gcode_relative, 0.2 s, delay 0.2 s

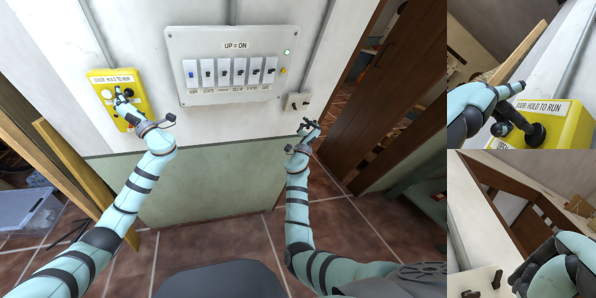R 539 -421 1172, 97 -4 26, -18 -82 54, 0, tips 18 37 67, 15 40 104, 5 37 62. L 582 207 1296, 96 14 22, 25 -79 -55, 0, tips 42 -74 76, 14 -44 106, 5 -37 62. Camera 83 -13 1500, 71 -12 -69, -16 -99 0

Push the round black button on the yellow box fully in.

T1 G91 G1 X-0.3 Y-0.9 Z-0.2
T2 G91 G1 X0.0 Y-1.1 Z0.2
T2 M100 (index) -3.6 -0.1 -0.8
